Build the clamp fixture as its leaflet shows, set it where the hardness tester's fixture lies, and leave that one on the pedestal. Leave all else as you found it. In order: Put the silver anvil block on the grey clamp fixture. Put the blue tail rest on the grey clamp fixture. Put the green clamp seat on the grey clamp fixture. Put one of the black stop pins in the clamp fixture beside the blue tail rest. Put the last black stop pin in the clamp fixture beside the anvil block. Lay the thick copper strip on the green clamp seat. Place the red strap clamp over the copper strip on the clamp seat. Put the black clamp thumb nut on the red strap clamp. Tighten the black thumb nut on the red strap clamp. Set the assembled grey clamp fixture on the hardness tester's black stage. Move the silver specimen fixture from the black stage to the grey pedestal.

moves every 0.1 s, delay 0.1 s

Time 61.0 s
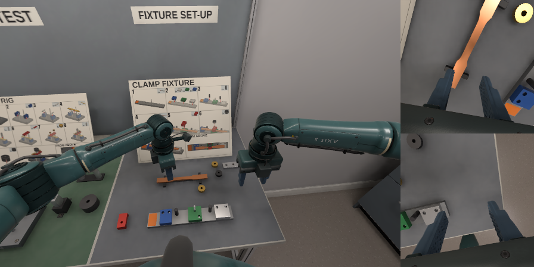C540 R545617329500600500599500511060e611549295 L474633347500600499520499402038e421572295 E494540

R523491507 L514515509501510499500
R510496503 L505510504
R503498501500500500500
hold
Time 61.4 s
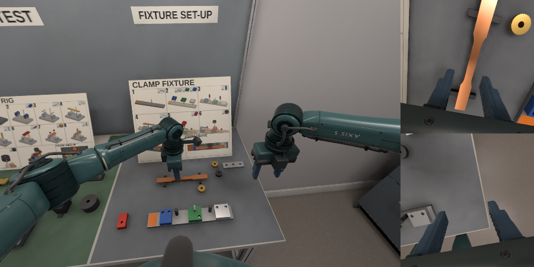C540 R551614331501600500599499511060e615548291 L478637350500600500511500401038e427573296 E494540

R500501500
L499502500500500500490
L499508498
L499514496
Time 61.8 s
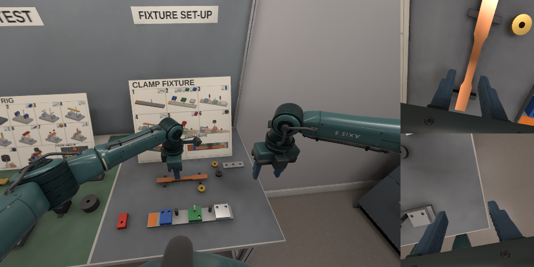C540 R551614331500600500599500511060e615548291 L478638350500600500511500401028e426573295 E494540

L499517496
L499516498
L500510499
hold
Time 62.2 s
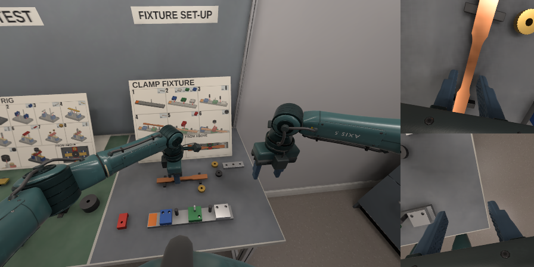C540 R551614331500600500599500511060e615548291 L478645348500600500511500401028e427576294 E494540

hold
L500500500500500500471
hold
hold
hold
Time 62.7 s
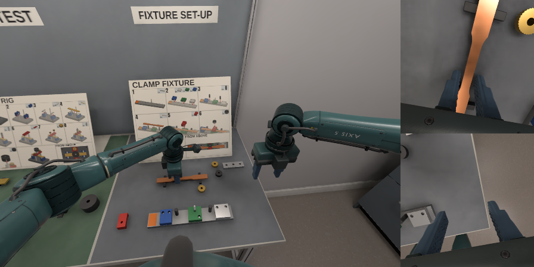C540 R551614331500600500599500511060e615548291 L478645348500600500511500401013e427576294 E494540

hold
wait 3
L501492500
L501483498
L503470491
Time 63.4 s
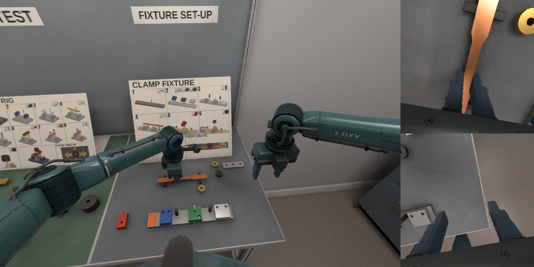C540 R551614330500600500599500511060e615548291 L478643348500600500511500401012e426575294 E494540

L506465479
L512471463
L516484449e485501495
L519491441499500501500
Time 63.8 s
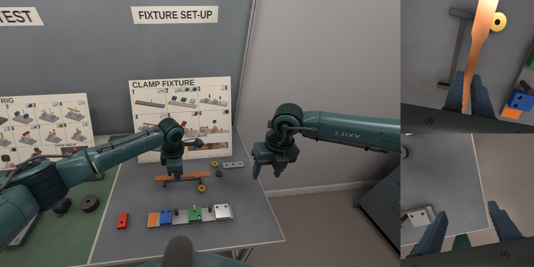C540 R551614331500600500599500511060e615548291 L482631337500600501511501401012e419574293 E494540

L518493441
L517499446
L514507453
L509513472
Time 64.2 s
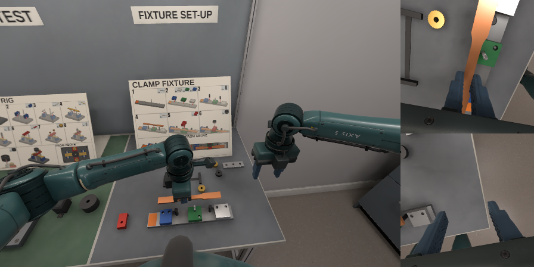C540 R551614331500600500599500511060e615548291 L489629314499600501511501401012e418578290 E494540

L504515489
L501511499
hold
hold
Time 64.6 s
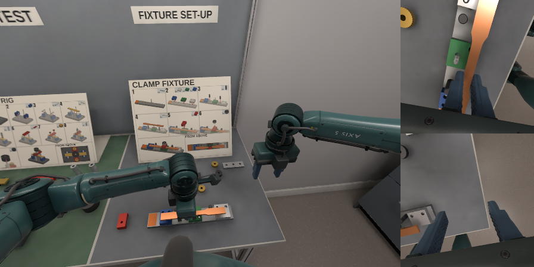C540 R551614331500600500599500511060e615548291 L491634309500600500511500401012e418580289 E494540

hold
L500500501
L501501503500499499500
L502503504
L502504503
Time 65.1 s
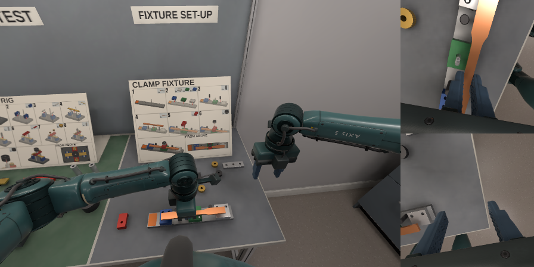C540 R551614331500600500599500511060e615548291 L491635310500600500512500401012e419580289 E494540

L502505502
L501505501
L501505501
L500505501
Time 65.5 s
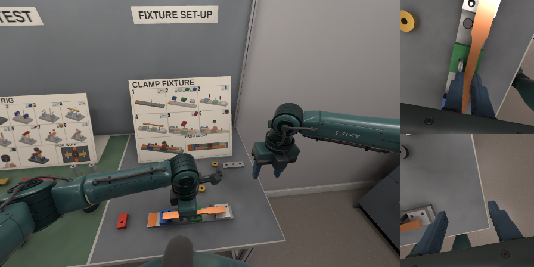C540 R551614331500600500599500511060e615548291 L492637311500600500512500401012e419581289 E494540

L500506501
L500506501
L500505500
L500504500
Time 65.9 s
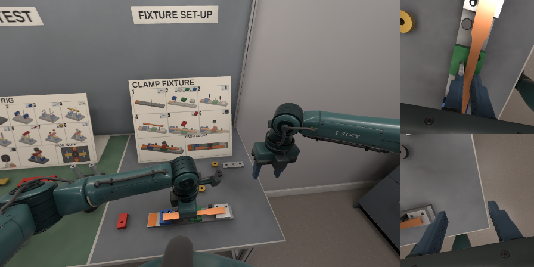C540 R551614331500600500599500511060e615548291 L492640311500600500512500401012e420582288 E494540

hold
hold
L500499500
hold
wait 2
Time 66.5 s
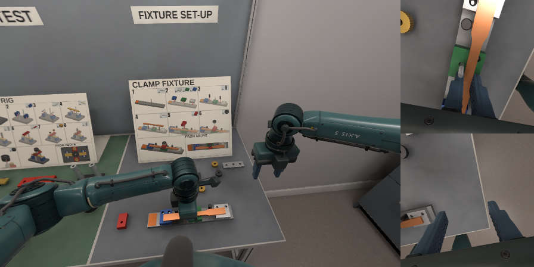C540 R551614331500600500599500511060e615548291 L492640311500600500512500401012e420582288 E494540

L500500500500500500515
L500500500500500500512
hold
hold
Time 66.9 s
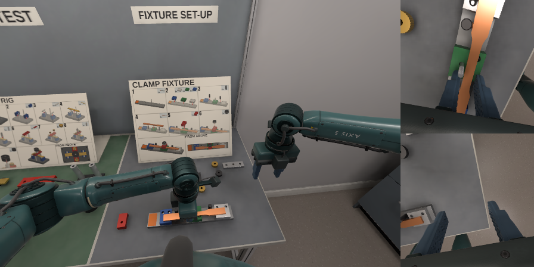C540 R551614331500600500599500511060e615548291 L492640311500600500512500401024e420582288 E494540

L500498500
L500492500
L495486500500503500528
L484485500500512500500
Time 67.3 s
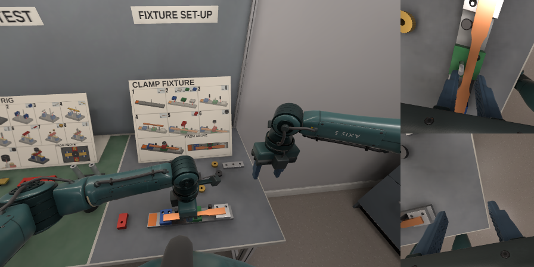C540 R551614331500600500599500511060e615548291 L492638311501600500512500401025e420582288 E494540

L471488500500522500500
L461494500501531500500
L456498499501536500500
L453500498500538500500
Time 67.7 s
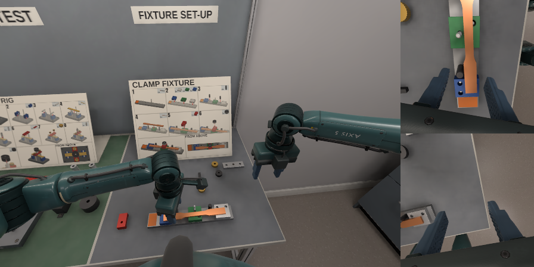C540 R551614331500600500599500511060e615548291 L476634311500600501470501404052e405575285 E494540

L453500498500538500500
L453501499500538500500
L453501499500538500500
L453501499501539500500
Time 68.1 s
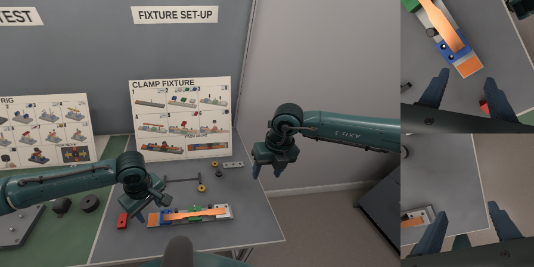C540 R551614331500600500599500511060e615548291 L457634310501600500425500434052e390568276 E494540

L455501499501538500500
L461501499500536500500
L470503500500529500500e485487485
L481508500500516500500
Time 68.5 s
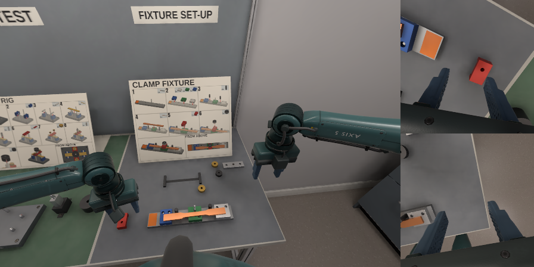C540 R551614331500600500599500511060e615548291 L441635310501600500403501477052e381562267 E494540

L489509500
L495506500
hold
hold
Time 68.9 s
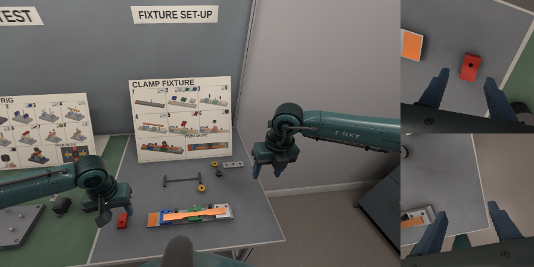C540 R551614331500600500599500511060e615548291 L438637310501600500402501482052e380561266 E494540

L500508498500501501490
L499516496500502501500
L498519496
L498517498
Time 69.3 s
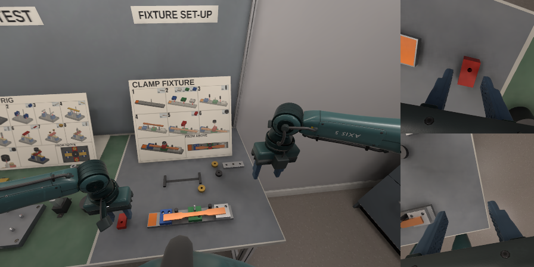C540 R551614331500600500599500511060e615548291 L437642309500600500401500484042e380563265 E494540

L500511499
hold
hold
L500500500500500500460
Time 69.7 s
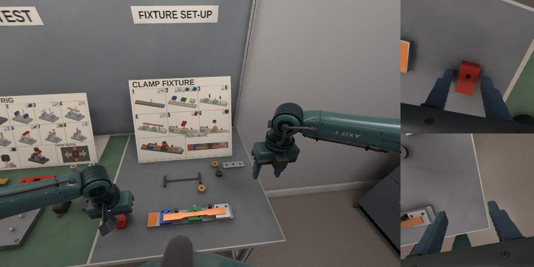C540 R551614331500600500599500511060e615548291 L437645308500600500401500484042e381565265 E494540

L500500500500500500460
L500500500500500500463
hold
hold
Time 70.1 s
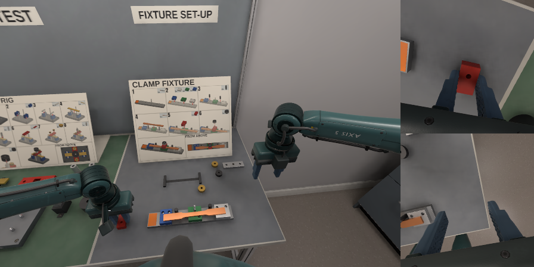C540 R551614331500600500599500511060e615548291 L437645308500600500401500484025e381565265 E494540

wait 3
L500491500
L501482500500499500500
L507475501500492501500
L514474501500483501500
